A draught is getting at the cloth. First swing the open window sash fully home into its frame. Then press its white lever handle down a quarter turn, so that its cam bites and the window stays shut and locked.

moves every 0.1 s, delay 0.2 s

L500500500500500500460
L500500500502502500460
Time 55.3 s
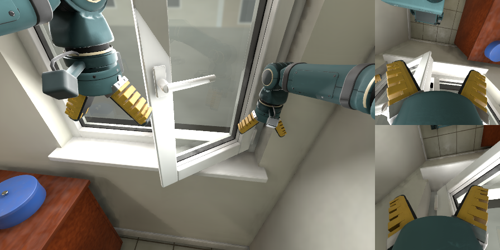C536 R561587357500600500401500512087e575525275 L466542312500600500401500512087e432515237

L501500500505505500460
L503499499509508500460
L504499498512511501460
L505498498514513501460
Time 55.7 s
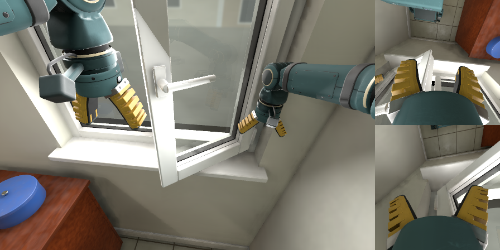C536 R561588357500600500401500512087e575525275 L466542312500600505401499517055e433515236

L506498498514513502468
L508498498513512502500
L509498498513512503500
L509498498514512504500
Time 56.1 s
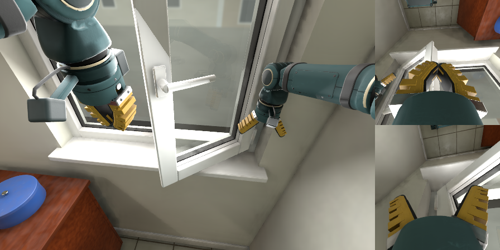C536 R561587357500600500401500512087e575525275 L468542311501597525406492534000e432517227

L510498497514512504500
L510497497514512504500
L511497498514511505500
L512498498514511506500
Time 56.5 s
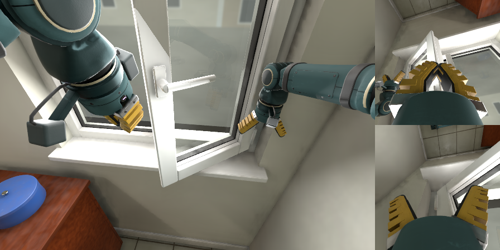C536 R561587357500600500401500512087e575525275 L472541311501590543414479547000e431519220

L512497498513510507500
L512497498513510507500
L513497498514510507500
L514497498514510508500
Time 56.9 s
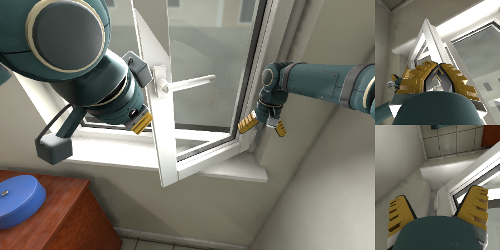C536 R561587357500600500401500512087e575525275 L477540310501580560425461553000e430521214

L514496499514509508500
L515496500514509508500
L515497501514508509500
L515497501514508510500
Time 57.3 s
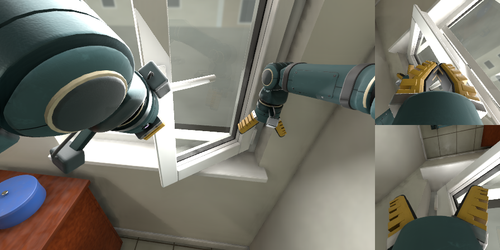C536 R561587357500600500401500512087e575525275 L483538309502566575438442553000e429523210

L516496502514507510500
L516496504514506510500
L516496505514506510500
L517496506514506511500
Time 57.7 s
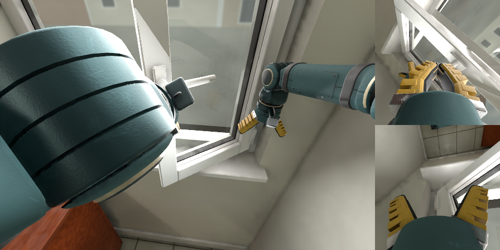C536 R561587357500600500401500512087e575525275 L490537310502550587454424545000e431524207

L518496507514505511500
L518496509514504512500
L518496511514504512500e529497493
L516497511512503510500
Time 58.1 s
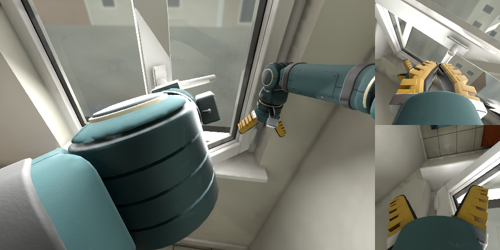C536 R561587357500600500401500512087e575525275 L497535313502532595471410531000e437523205

L513497509510502508500
L508498506506502505500
L503499503
L500500501501500500500
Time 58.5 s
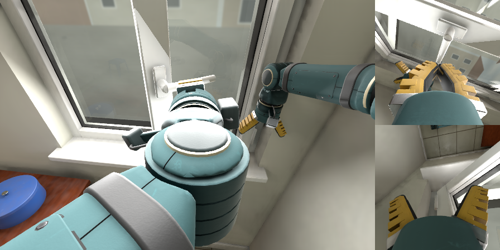C536 R561588357500600500401500512087e575525275 L504534317502516599486402516000e449522203

hold
hold
L501500501
L504500507501500501500
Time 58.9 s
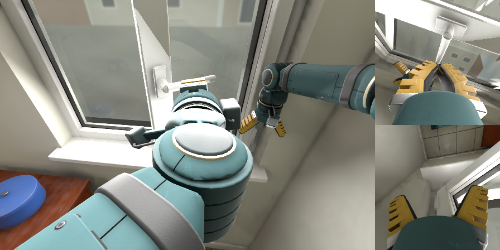C536 R561588357500600500401500512087e575525275 L504534318503515599486402515000e451522203

L508501515503500503500
L510501524506501505500
L510502528508501507500
L505502527509501507500
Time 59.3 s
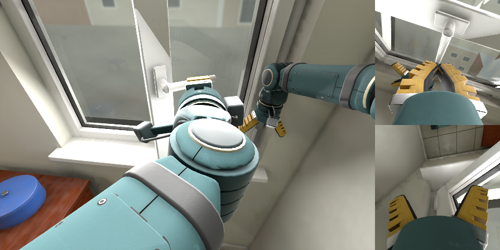C536 R561588357500600500401500512087e575525275 L507534322502512599489401512000e455521205

L500501524508501507500
L494501519505501505500
L490500517
L486500520
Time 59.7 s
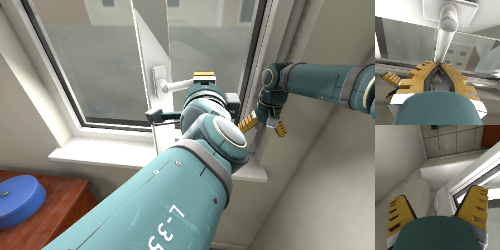C536 R561588357500600500401500512087e575525275 L508534333503501600500400501000e468519210

L484500523
L482500529e486491528
L480500534e484490535
L479499539e481491540
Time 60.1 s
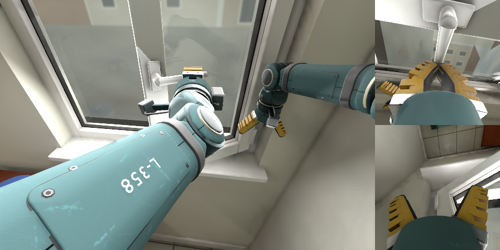C536 R561588357500600500401500512087e575525275 L502535342503500600500400500000e465516218

L481500540e480493541
L484500540500502500500e476495543
L487500538500505500500e471498544
L489500536500507500500e466501543
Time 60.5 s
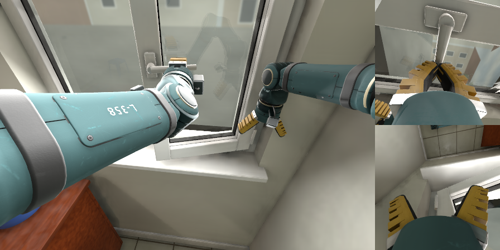C536 R561587357500600500401500512087e575525275 L495534357503500600500400500000e458512234

L492500533500509500500e469504536
L494499527500510499500e479504527
L496499521500509499500e491503518
L499500515500506500500e498502511
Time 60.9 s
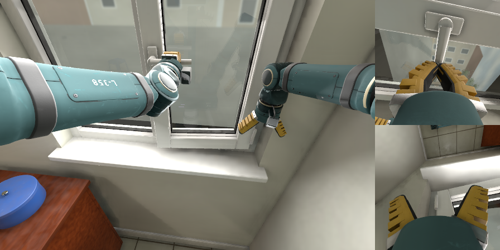C536 R561588357500600500401500512087e575525275 L491535372514500599500400500000e445512251

L500500511500504501500e501501508
L500500508500503500500e502500505
L500500506500502500500
L500500505
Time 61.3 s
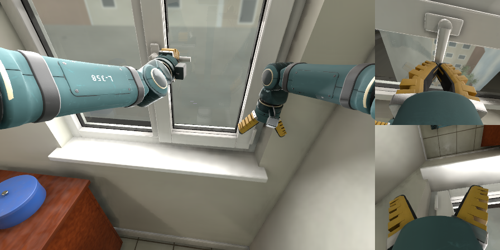C536 R561587357500600500401500512087e575525275 L490534378522500598500400500000e444513257

L500500506
hold
hold
L506489501e497501500
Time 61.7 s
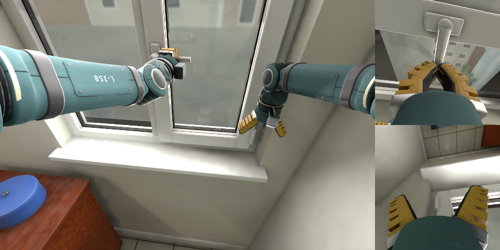C536 R561587357500600500401500512087e575525275 L490535380524500597500400500000e445513258

L512479498
L520471503
L525473511
L525482515
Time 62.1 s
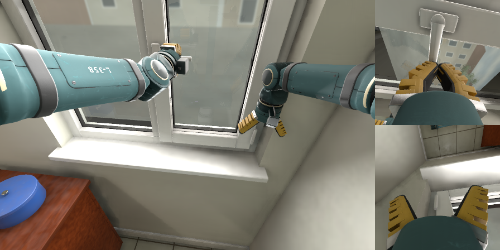C536 R562587357500600500401500512087e576525275 L492530378523501597499400501000e444513257

L522493521
L507511520
L500516512
L499522511501501502500
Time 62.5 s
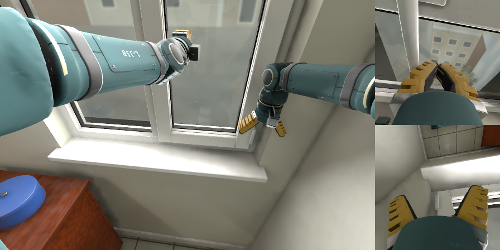C536 R561588357500600500401500512087e574525274 L499525384523501597501400501000e455512258

L499529513500500505500
L498533514499500510500
L496534514500500514500
L493535514501499517500
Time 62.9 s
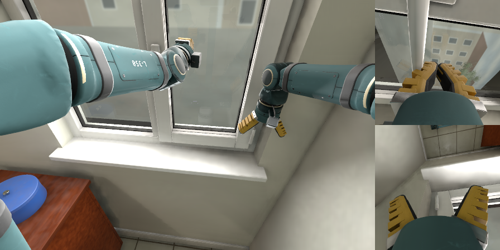C536 R561587358500600501401500512087e575525276 L500530387524500597505400499000e456513264

L489537514501499518500
L485537514501500519500
L481536514501500520500
L476534513500500519500
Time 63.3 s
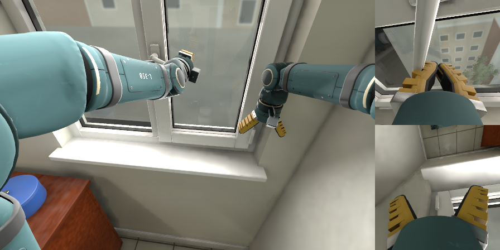C536 R561587358500600501401500512087e574525277 L500539387524506597531405498000e459513265

L473532513500500518500
L469529512500500519500
L465527512500500519500
L462522511500501518500
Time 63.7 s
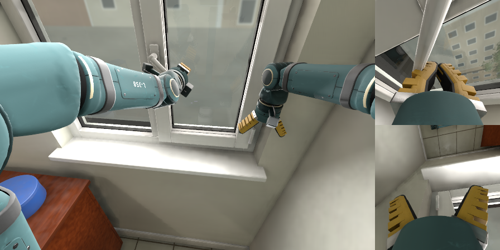C536 R561587357500600500401500512087e574525276 L495549387522513597558418498000e455513267

L459519510499501519500
L458514509499501517500
L460508508500501516500
L462504507500501513500
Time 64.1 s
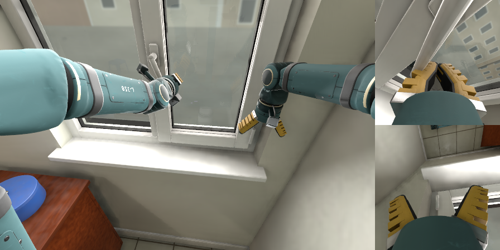C536 R561587357500600500401500512087e574525275 L487556387519521596578438498000e451514267

L465501506500501510500
L469499505501501508500
L472497504501500506500
hold
